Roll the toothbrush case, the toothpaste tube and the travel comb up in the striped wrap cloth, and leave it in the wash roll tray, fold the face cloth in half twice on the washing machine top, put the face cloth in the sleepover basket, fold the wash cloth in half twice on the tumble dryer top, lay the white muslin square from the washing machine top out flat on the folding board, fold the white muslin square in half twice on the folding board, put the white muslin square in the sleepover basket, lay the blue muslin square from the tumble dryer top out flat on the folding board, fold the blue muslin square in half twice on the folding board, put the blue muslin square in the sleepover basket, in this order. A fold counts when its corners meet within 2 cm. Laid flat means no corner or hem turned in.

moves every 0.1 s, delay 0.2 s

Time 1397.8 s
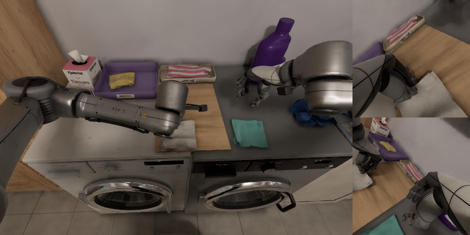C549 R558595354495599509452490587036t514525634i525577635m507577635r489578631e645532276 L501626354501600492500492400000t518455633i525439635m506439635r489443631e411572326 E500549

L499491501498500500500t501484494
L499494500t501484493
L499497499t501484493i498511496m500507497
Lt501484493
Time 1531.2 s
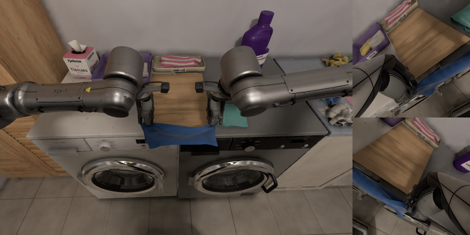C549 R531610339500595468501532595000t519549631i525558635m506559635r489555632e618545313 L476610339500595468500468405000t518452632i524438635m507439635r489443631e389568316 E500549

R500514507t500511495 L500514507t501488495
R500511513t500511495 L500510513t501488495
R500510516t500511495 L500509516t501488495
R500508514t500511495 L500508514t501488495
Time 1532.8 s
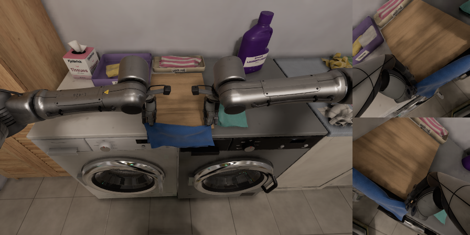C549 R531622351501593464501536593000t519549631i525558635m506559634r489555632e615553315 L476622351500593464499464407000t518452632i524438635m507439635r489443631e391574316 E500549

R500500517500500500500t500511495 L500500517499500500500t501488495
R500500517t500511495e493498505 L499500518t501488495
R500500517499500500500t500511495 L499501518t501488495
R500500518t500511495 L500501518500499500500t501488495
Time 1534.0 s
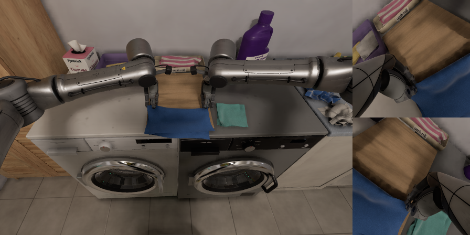C549 R531623374500592461500539592000t519549631i525558635m506559634r489555632e606553321 L476623374500592460500460408000t518452632i524438635m507439635r489443631e401570322 E500549

R500503517498500500500t500511495 L501503517499500500500t501488495
R500503517498500500500t500511495 L500503517499500500500t501488495
R500502517498500500500t500511495 L500502517498500500500t501488495
R500502518t500511495 L500502517t501488495
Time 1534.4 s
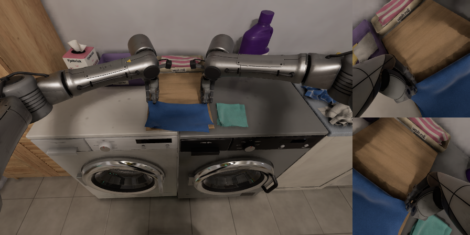C549 R531624382500590457500543590000t519549631i525558635m506559634r489555632e600554323 L476624382500590457500457410000t518452632i524438635m507439635r489443631e406570324 E500549

R500502517t500511495e482502508 L500503517t501488495
R500503516t500511495e483502507 L500505516t501488495
R499505515503500500500t500511495e486505505 L500506515503500500500t501488495
R500508513505500500500t500511495 L500507513505500500500t501488495
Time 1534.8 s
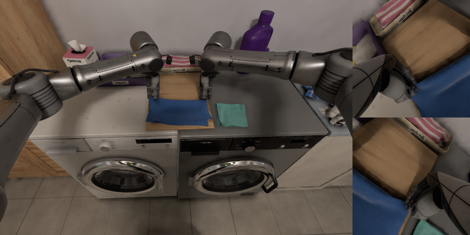C549 R531626390500589455500545589000t519549631i525558635m506559634r489555632e594555326 L476626390500589455500455411000t518452632i524438635m507439635r489443631e412569326 E500549

R500505507t500511495 L500504507t501488495
Rt500511495 L500501501502500500500t501488495
Rt500511495 L500499499t501488495
R501499498501500500500t500511495 Lt501488495
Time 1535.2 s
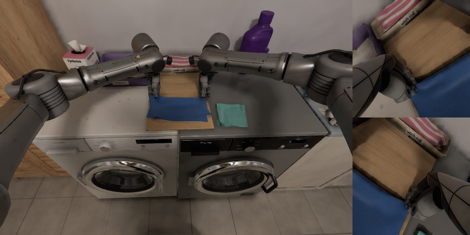C549 R531629395500591458500542591000t519549631i525558635m506559634r489555632e591557327 L476629396500591458500458409000t518452632i524438635m507439635r489443631e415570327 E500549

Rt500511495 Lt501488495
R500499499t500511496 Lt501488495
Rt500511496 Lt501488495
Rt500511495 Lt501488495
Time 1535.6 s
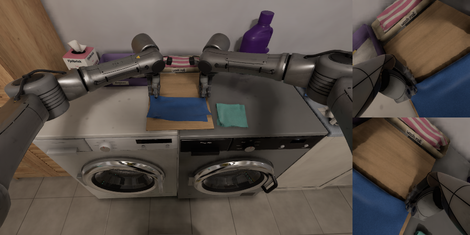C549 R531629396500591459500541591000t519549631i525558635m506559634r489555632e592557327 L476629396500591459500459409000t518452632i524438635m507439635r489443631e415570327 E500549

Rt500511495 Lt501488495
Rt500511495 Lt501488495
Rt500511495 Lt501488495
Rt500511495 Lt501488495
Rt500511495 Lt501488495
Rt500511495 Lt501488495
Rt500511495 Lt501488495
Rt500511495 Lt501488495
Rt500511495 Lt501488495
Rt500511495 Lt501488495
Rt500511495 Lt501488495
R499499501t500511495 L499499500t501488495
R498499503t500511495 L498498501t501488495
R497499504t500511495 L498498502t501488495
R497499503501501499500t500511495 L498498502501500500500t501488495
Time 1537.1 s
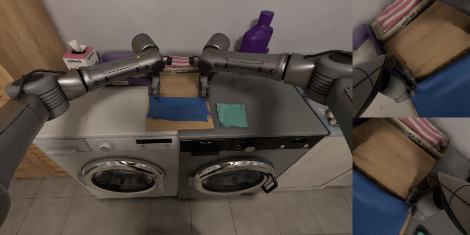C549 R531629396500591459500541591000t519549631i525558635m506559635r489555632e591557327 L476629396500591459500459409000t518452632i524438635m507439635r489443631e415570327 E500549

R497500503t500511495 L498499501t501488495
R497500502t500511495 L498499501t501488495
R497499501t500511495 Lt501488495
R499499500t500511495 Lt501488495
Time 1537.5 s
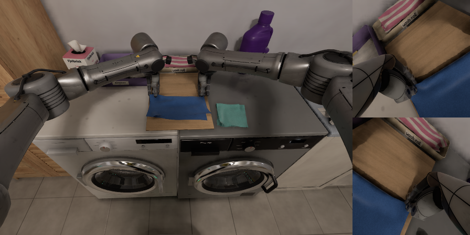C549 R530629398500592460501540592000t519549631i525558635m506559634r489555632e589557328 L476629397500591459500459409000t518452632i524438635m507439635r489443631e415570327 E500549

Rt500511496 Lt501488495
Rt500511496 Lt501488495
Rt500511495 Lt501488495
Rt500511495 Lt501488495
R500498500t500508497i498493497m500496498r500501500 L499499499t500491496i499509497m500504498r500499500
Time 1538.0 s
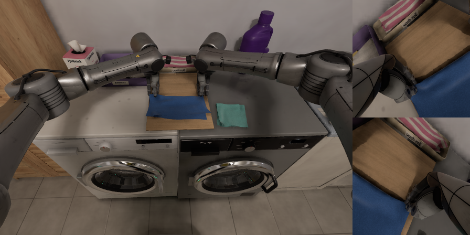C549 R529629399500592460501540592000t519549631i525558635m506559635r489555632e588557328 L475629398500591459500459409000t518452632i524438635m507439635r489443631e415570327 E500549

R500498501t499499500i499498499m501499499r500504500 L499498500t499501500i500504499m500501500r500496500
R500498502t498489502i500505500m501505500r500508499 L499498501t498510502i501498500m500496500r500492500
R500498502t498490503i500503501m501503501r500506500 L500498502i501499500m500498500r500495500
R500497502t498488503i500505501m500506501r500507500 L500499502t498512502i500494501m500495501r500494500
R500498502t498491501i500507500m500507500r500507500 L500499501i500494501m500495501r500495500
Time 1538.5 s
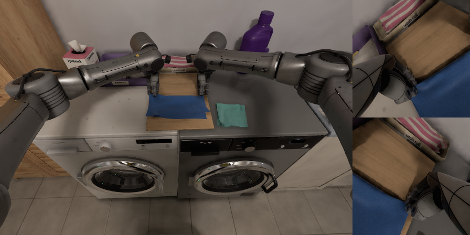C549 R529629400500592460501540592001t518543633i525560635m507561634r489560631e587557328 L475629398500591459500459409004t517458633i525438635m507437635r489437631e415570327 E500549

R500498501m500506500r500506500 L499499500
Ri500504500 Li500498500
Lr500499500
hold
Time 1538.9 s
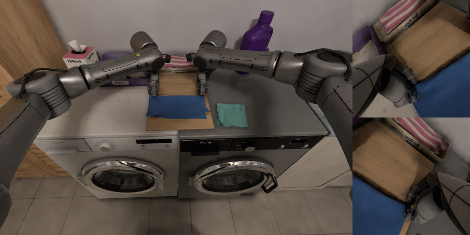C549 R529628401500592460501540592019t516533634i525568635m507568635r489568631e586557329 L475629399500591459500459409019t516467634i525432636m507432636r489432631e416570327 E500549

Ri500501500r500501500 L500498499
R500496501t499496500i500504500m500504500r500505500 L500495501t499504500i500497500m500496500r500496500
R500492503t500499500i500501500m500501500r500501500 L500492504t500501500i500499500m500499500r500499500
R500489503501499500500t499497500i500503500m500503500r500503500 L500490505501500500500t500503500i500497500m500497500r500497500
R500488502502499500500t500499500i500501500m500501500r500501500 L499490504t500500499i500499500m500500499r500500499
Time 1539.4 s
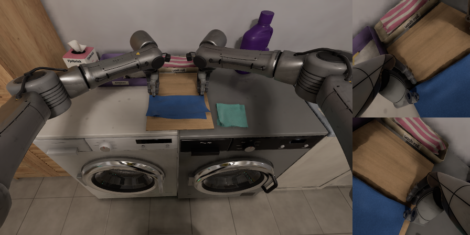C549 R529628401500592460501540592024t515531634i525571635m507571635r489572631e586557329 L475628400500591459500459409023t515469634i525430636m507430636r489429631e416569328 E500549

R501488499504500500500t499496500i500504500m500504500r500504500 L499489500503499500500t499503500i500496500m500496500r500496500
R501488494505500501500t500499500i500501500m500501500r500501500 L499488496505500500500t500501500i500499500m500499500r500499500
R502488491505500500500t499497500i500503500m500503500r500503500 L498488492506500500500t499504500i500497500m500496500r500497500
R502488490505500500500t500499500i500501500m500501500r500501500 L498488491505500500500t500501500i500499500m500499500r500499500
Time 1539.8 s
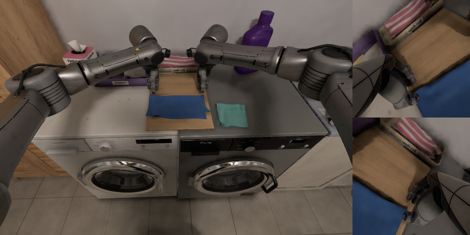C549 R529623402501593464500536593029t515528634i525573635m507573635r489574631e587555328 L475624401500593462500462407027t515471634i525427636m507427635r489427631e416567328 E500549

R502489491505500500500t499496500i500504500m500504500r500504500e510495497 L498489492505500500500t499504500i500496500m500496500r500496500
R502490492505500500500t500499500i500501500m500501500r499500500e509495497 L499490493505500500500t500501500i500499500m500499500r500499500
R502489492505500500500t500497500i500503500m500503500r500503500e509495497 L498489492505500500500t499504500i500497500m500497500r500497500
R502489491505500500500t500499500i501500500m499500500r500501500e510496496 L498489492505500499500t500501500i500499500m500499500r500499500
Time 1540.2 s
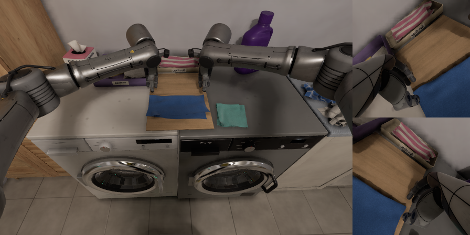C549 R530619399500596471500529596035t514525634i525576635m507576635r489577631e594553326 L474619399500595470500470405034t515474634i525424636m507424635r489424631e410567326 E500549

R502489491505500500500t500498500i500502500m500502500r500502500 L498488492505500499500t500503500i500498500m500498500r500497500
R501489491504500501500r500501500 L499488493505500500500e493496498
R500493493503500501500 L499493495i500499500r500499500e496496499
R501497497501500500500 L500497497
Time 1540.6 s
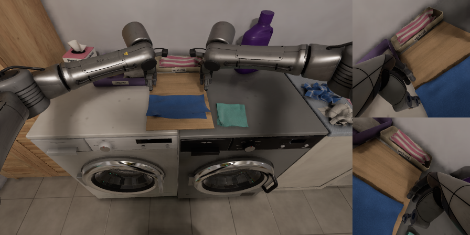C549 R531614396501598479500521598038t514524634i525578635m506578635r489578631e599549324 L474614396501597478500478403038t514476634i525422636m507422635r489421631e405566325 E500549

hold
hold
R500501494503495501500 L505501489501500500500
R500502489507489502500 L512502479
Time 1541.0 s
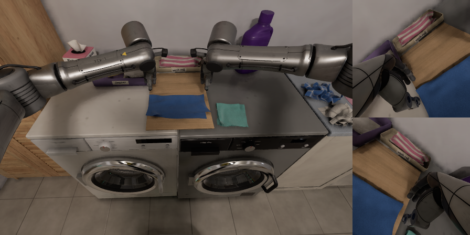C549 R531613396500598480500520598039t514523634i525579635m507579635r489579631e601549323 L473613396500598479500479402039t514477634i525422636m507422635r489421631e403565324 E500549

R501503486508487502500 L515503475501500500500
R502503486508487502500 L515503475501500500500
R502504487507487502500 L514504476501500500500
R501505487507487502500 L515504476501500500500
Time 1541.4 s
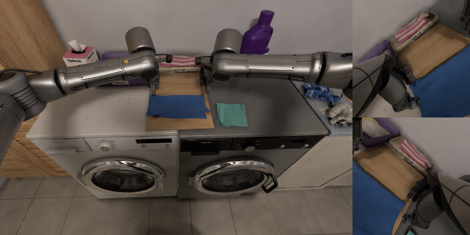C549 R531614392501599489485511598039t514523634i525579635m507579635r489579631e607551320 L478614388500598481500481402039t514477634i525422636m507422635r489421631e402567324 E500549

R501504487508487502500 L515504476501500500500
R501504486508487503500 L515504475
R501504486507487503500 L514503476501501500500e505504501
R502504487507487502500 L514503476
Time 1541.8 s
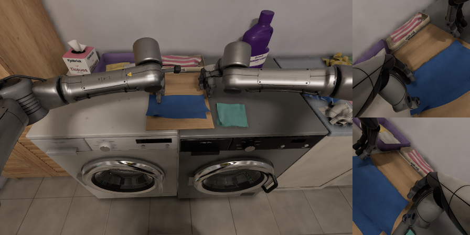C549 R532616387499600501466499594039t514523634i525579635m507579635r489579631e615554315 L484616379501599483500483401039t514477634i525422636m507422635r489421631e403570323 E500549

R500507488506486503500 L514503476501500500500
R499511490505486504500e510508490 L514505477
R498513491505486504500e507508492 L515510480
R498513491505486504500e507508492 L516515482
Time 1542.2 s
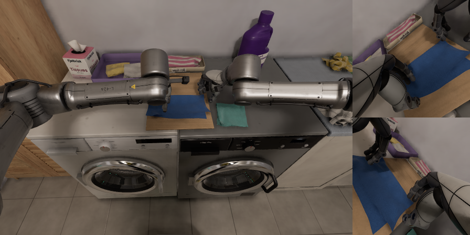C549 R532619383494599510448488585039t514523634i525579635m507579635r489579631e621558309 L490618369500599485500485401039t514477634i525422636m507422635r489421631e404573323 E500549

R497513491504486504500 L516517484500500500500
R497512491504487503500 L514516486
R498507494503492502500 L508509491
L502503496
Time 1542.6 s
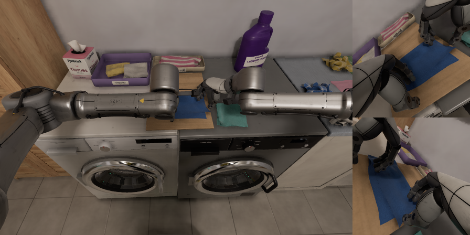C549 R530625380486598515433480571039t514523634i525579635m507579635r489579631e625561305 L497625362500599485500485401039t514477634i525422636m507422635r489421631e409578323 E500549

hold
L499499499
hold
hold
